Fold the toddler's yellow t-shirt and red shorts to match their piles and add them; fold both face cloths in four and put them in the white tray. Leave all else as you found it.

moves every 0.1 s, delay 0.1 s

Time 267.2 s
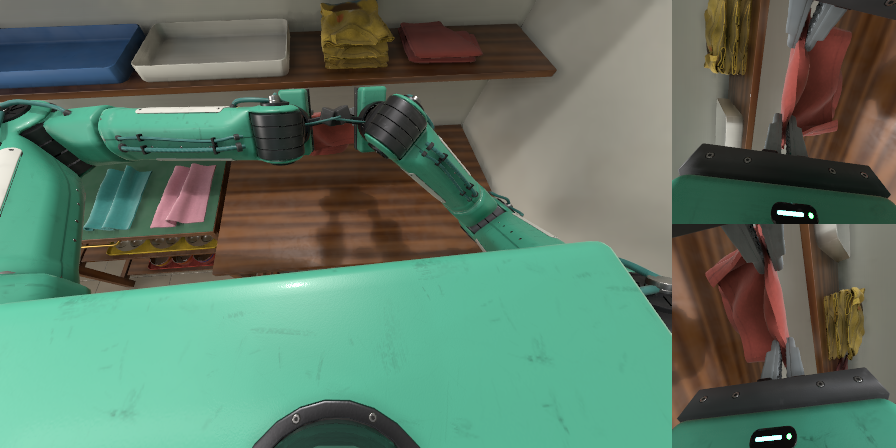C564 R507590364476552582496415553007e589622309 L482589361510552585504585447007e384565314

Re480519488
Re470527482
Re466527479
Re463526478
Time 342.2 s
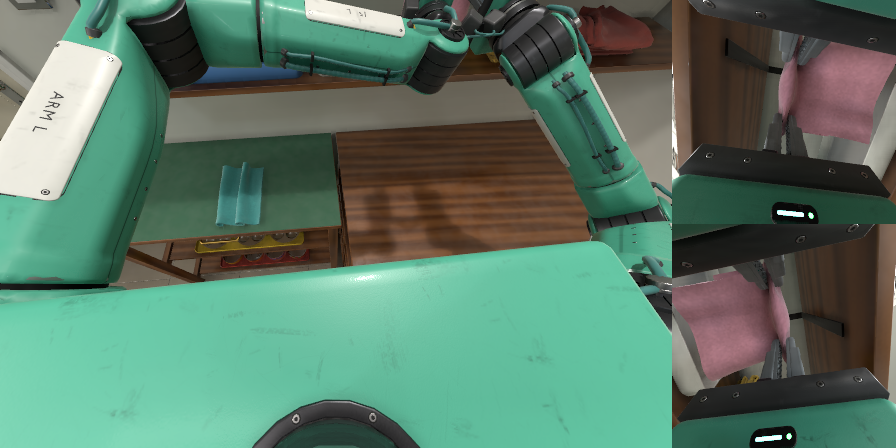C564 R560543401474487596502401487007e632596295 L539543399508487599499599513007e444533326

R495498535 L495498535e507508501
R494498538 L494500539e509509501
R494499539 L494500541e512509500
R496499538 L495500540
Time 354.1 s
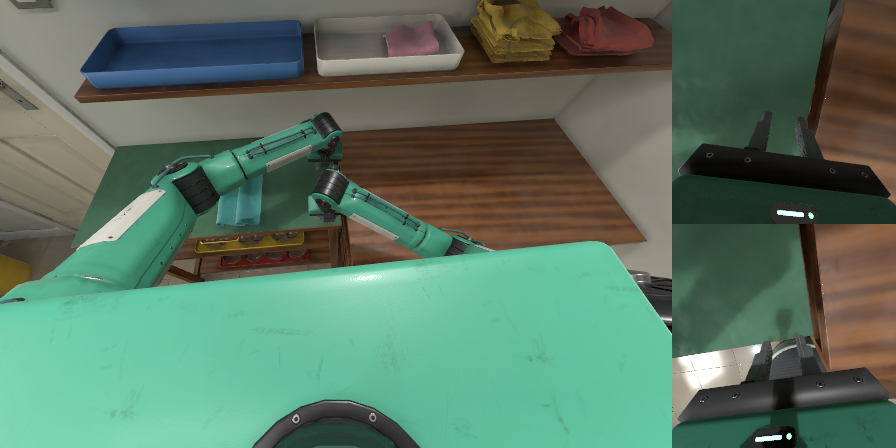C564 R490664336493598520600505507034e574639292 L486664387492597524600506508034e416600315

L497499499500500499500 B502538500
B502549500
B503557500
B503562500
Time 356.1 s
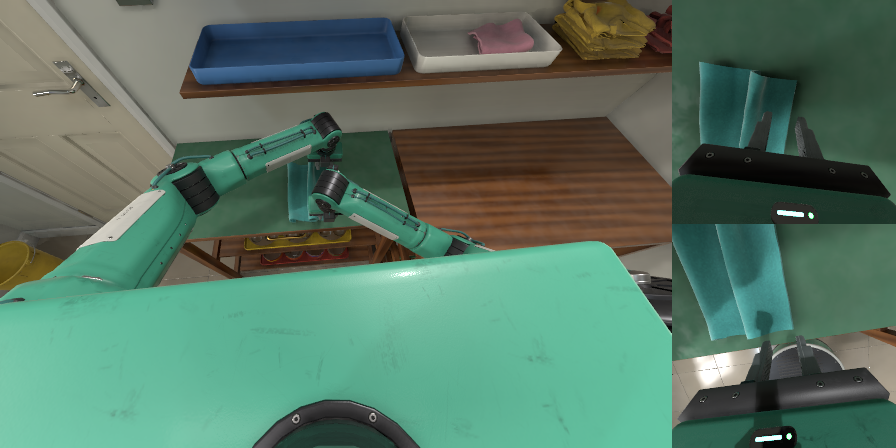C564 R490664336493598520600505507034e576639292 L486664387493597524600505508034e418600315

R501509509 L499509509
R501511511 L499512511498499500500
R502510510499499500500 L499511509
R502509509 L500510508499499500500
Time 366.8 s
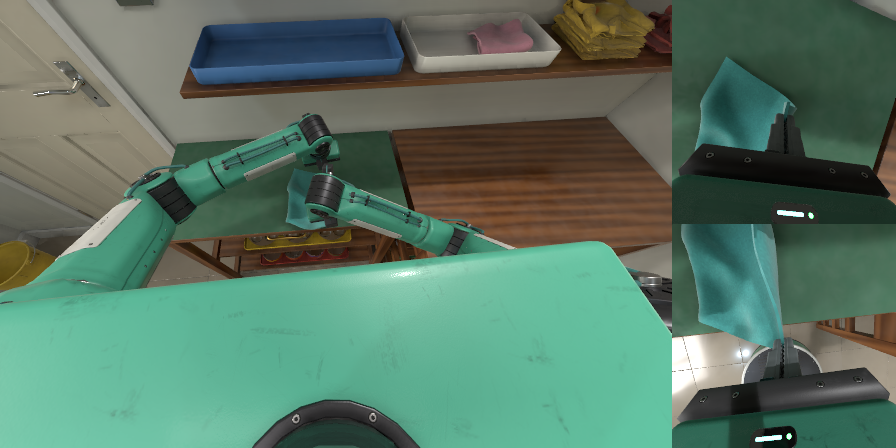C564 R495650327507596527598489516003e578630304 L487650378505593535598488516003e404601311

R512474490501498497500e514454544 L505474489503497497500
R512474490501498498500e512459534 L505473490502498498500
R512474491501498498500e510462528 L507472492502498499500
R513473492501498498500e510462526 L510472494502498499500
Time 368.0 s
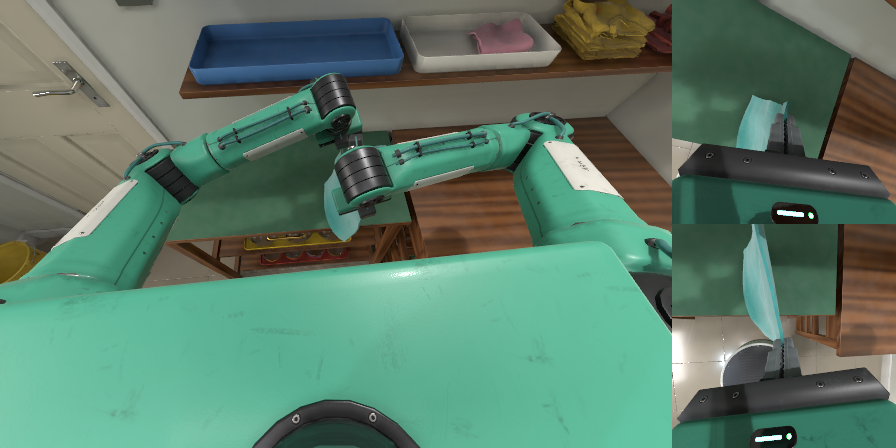C564 R516616320510593535595480525003e596577332 L503616370508590543595480525003e413591318

R513483500e512469501 L511484499
Re506488500
L499499500500500499500
hold
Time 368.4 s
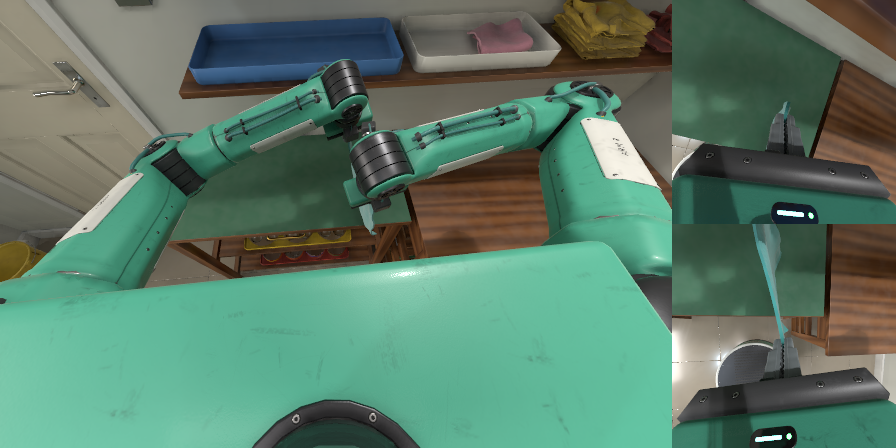C564 R519614320511593535595479525003e599569333 L505614371508589544594479525003e415589320

hold
hold
hold
hold
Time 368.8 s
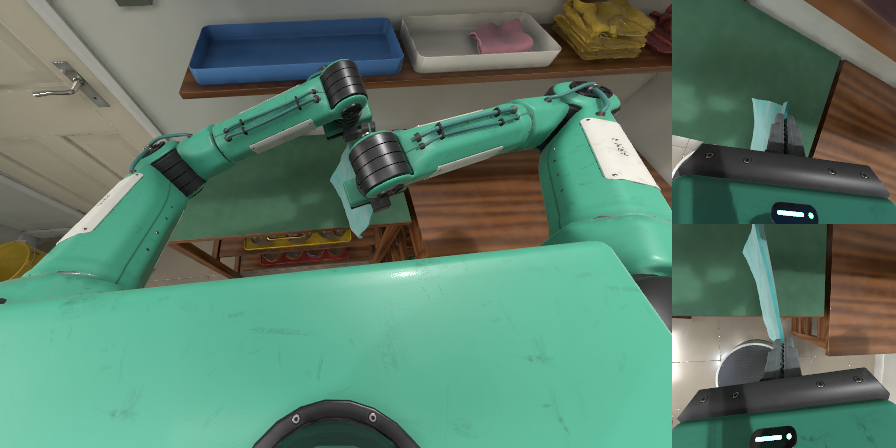C564 R519614320511593535595479525003e599569333 L505614371508589544594479525003e415590320

hold
hold
hold
hold
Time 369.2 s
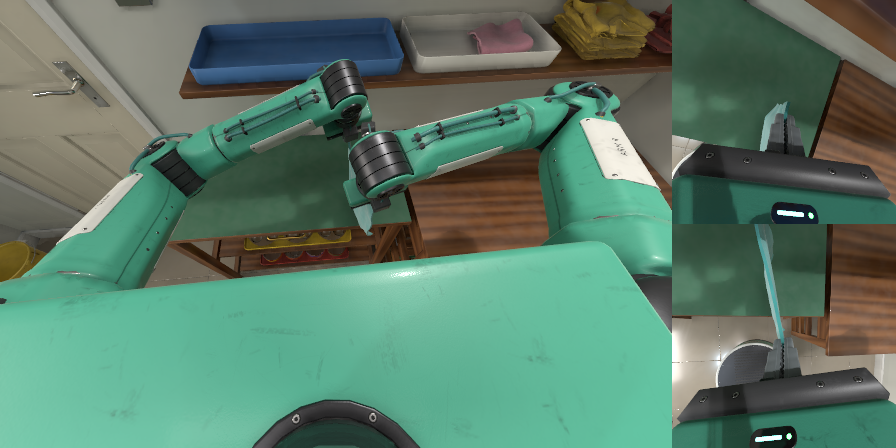C564 R519614320511593535595479525003e599569333 L505614371508589544594479525003e415590320

hold
hold
hold
hold
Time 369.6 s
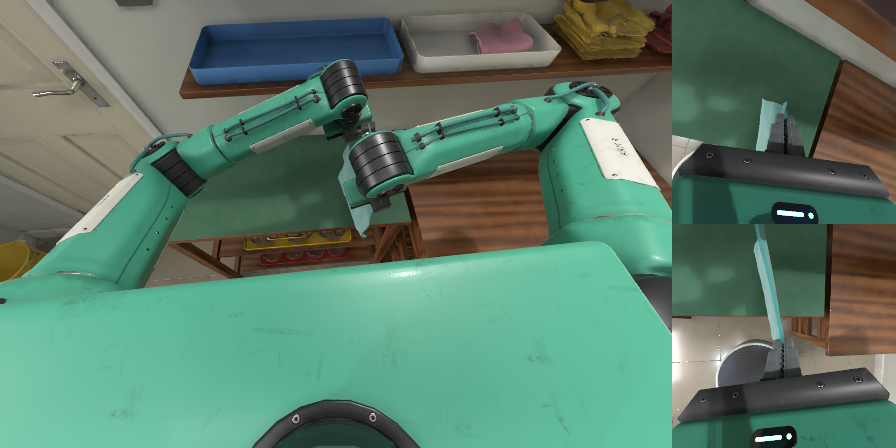C564 R519614320511593535595479525003e599569333 L505614371508589544594479525003e415590320

hold
hold
hold
hold
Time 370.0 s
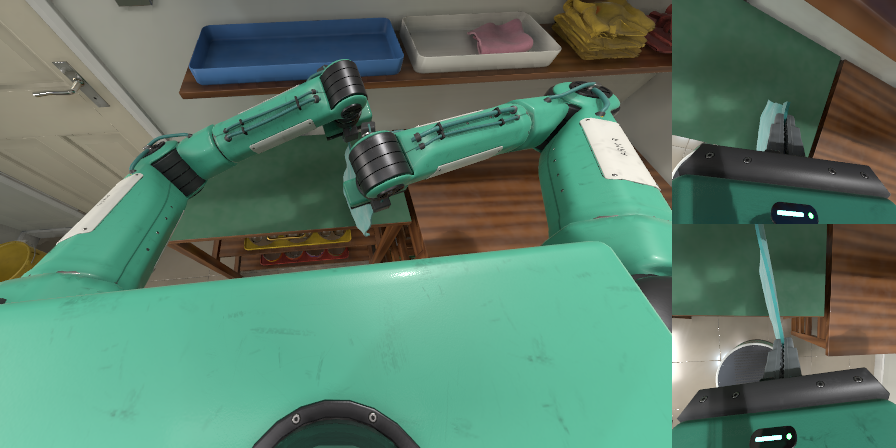C564 R519614320511593535595479525003e599569333 L505614371508589544594479525003e415590320

hold
hold
hold
hold
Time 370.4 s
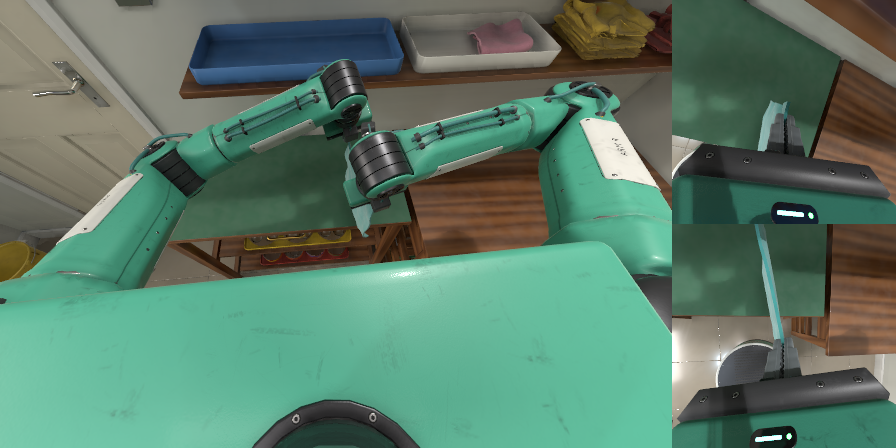C564 R519614320511593535595479525003e599569333 L505614371508589544594479525003e415590320

hold
hold
hold
hold
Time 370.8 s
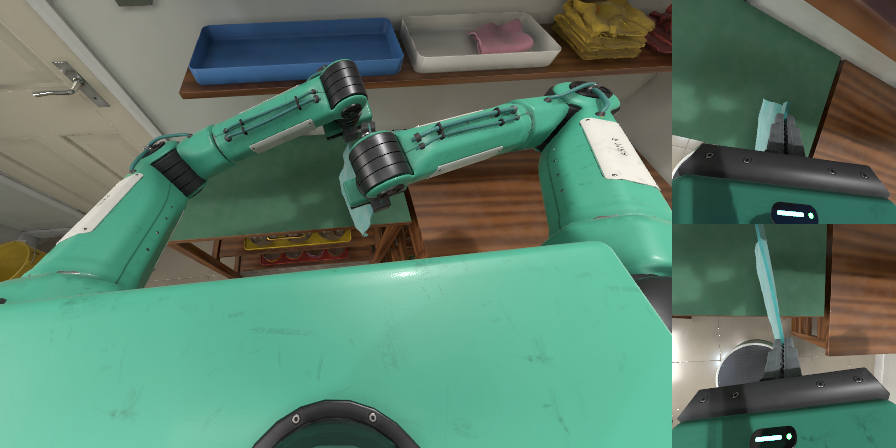C564 R519614320511593535595479525003e599569333 L505614371508589544594479525003e415590320

hold
hold
hold
hold
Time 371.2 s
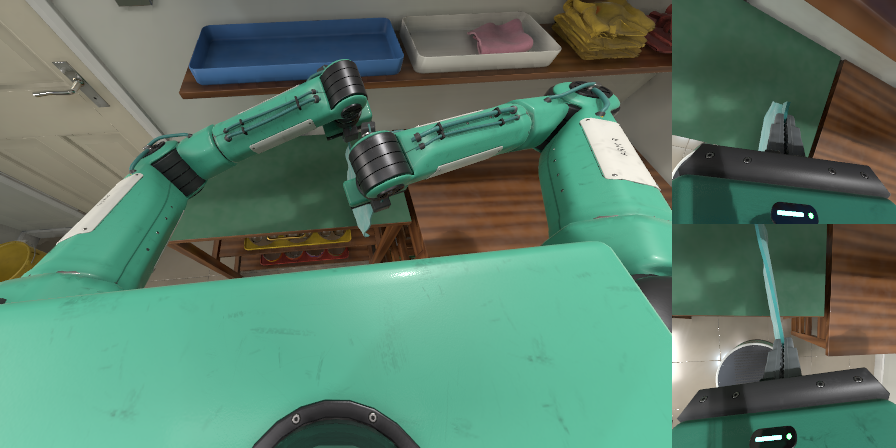C564 R519614320511593535595479525003e599569333 L505614371508589544594479525003e415590320

hold
hold
hold
hold
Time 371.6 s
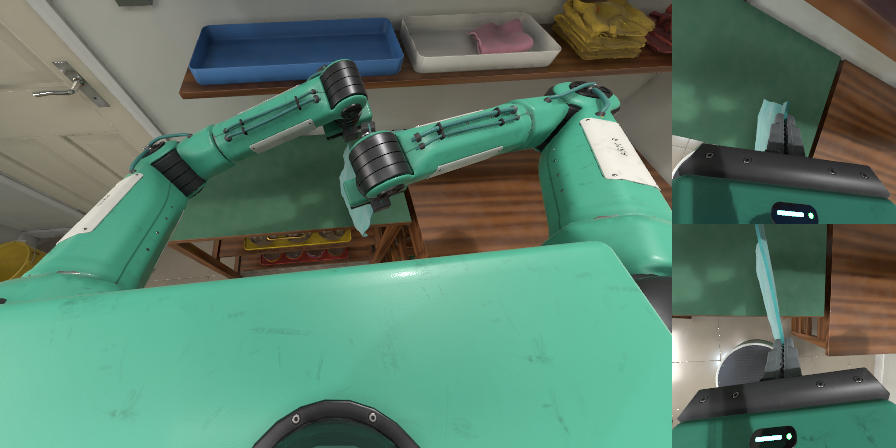C564 R519614320511593535595479525003e599569333 L505614371508589544594479525003e415590320

hold
hold
hold
hold
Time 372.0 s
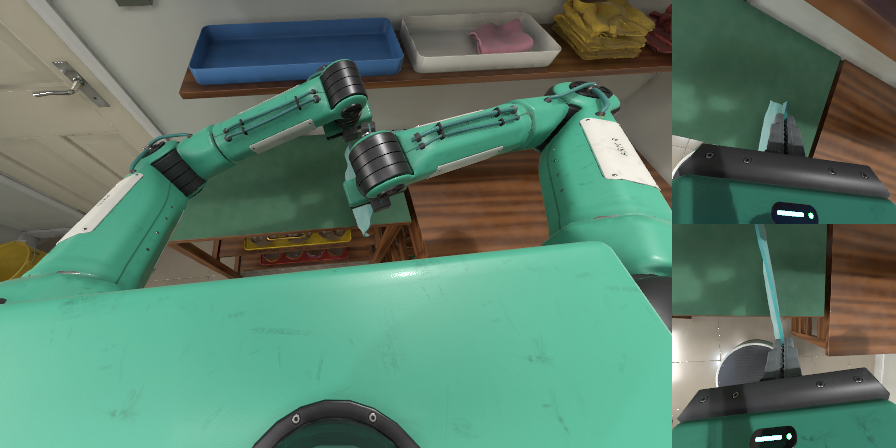C564 R519614320511593535595479525003e599569333 L505614371508589544594479525003e415590320

hold
hold
hold
hold
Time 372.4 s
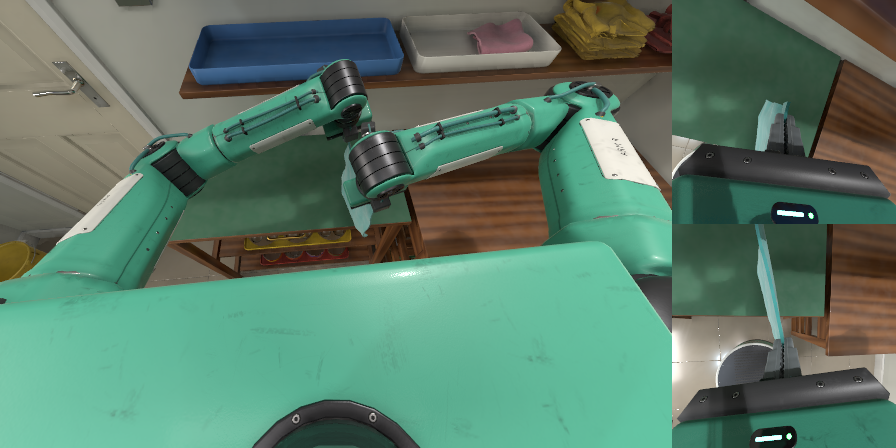C564 R519614320511593535595479525003e599569333 L505614371508589544594479525003e415590320

hold
hold
hold
hold
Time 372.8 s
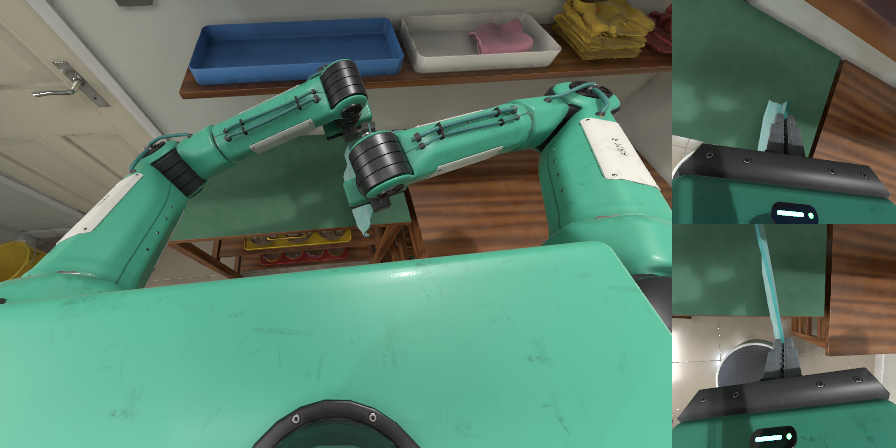C564 R519614320511593535595479525003e599569333 L505614371508589544594479525003e415590320

hold
hold
hold
hold
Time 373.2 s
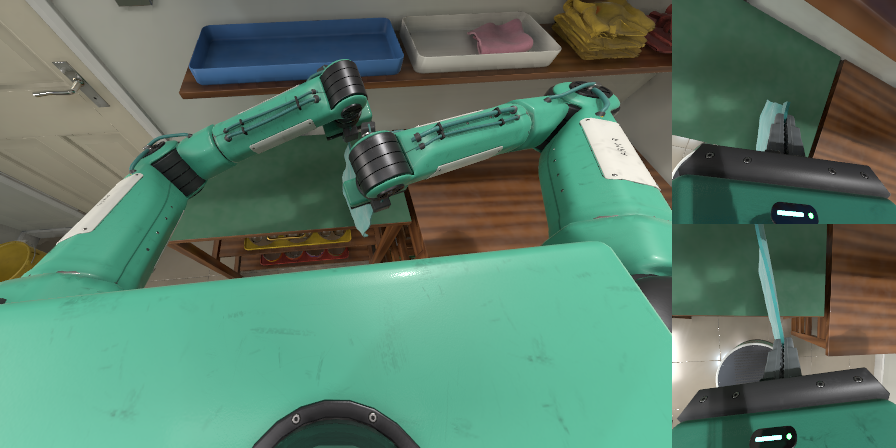C564 R519614320511593535595479525003e599569333 L505614371508589544594479525003e415590320

hold
B500499500
B500493500
B500485500
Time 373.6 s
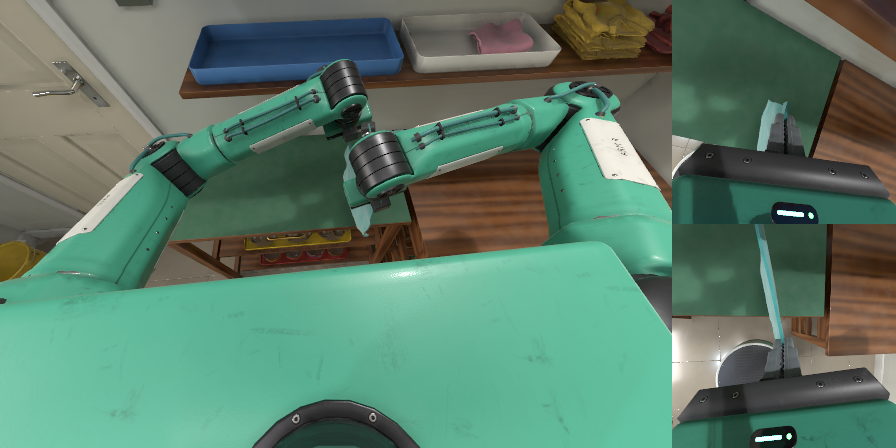C564 R519613320511593535594479525003e599569333 L505614371508589544594479525003e416590320

B500475501
B499466500
B499457500
B499450500
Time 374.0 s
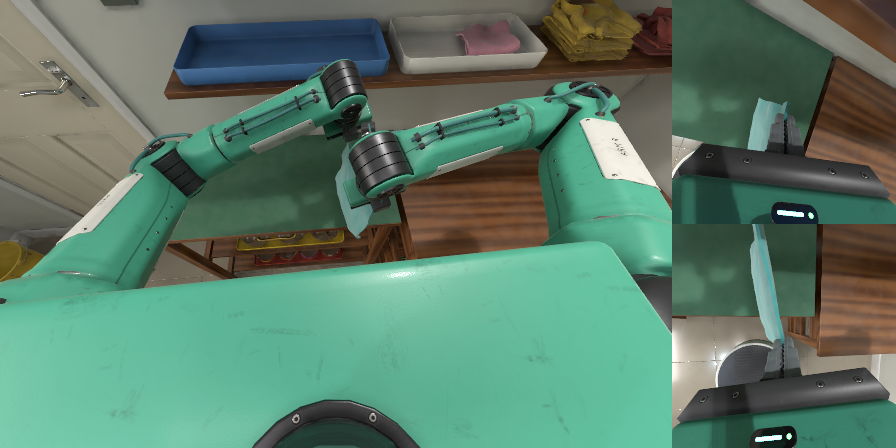C564 R519614320511593535594479525003e600569333 L505614371508589544594479525003e416590320

B499444501
B499439500
B499435500
B499431500
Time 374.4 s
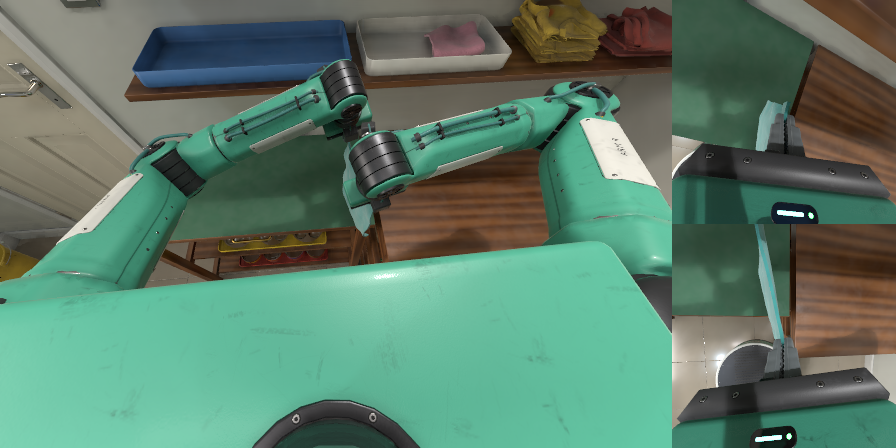C564 R519614320511593535595479525003e599569333 L505614371508589544594479525003e416590320

B499429500
B499428500
B498430500
B498431501
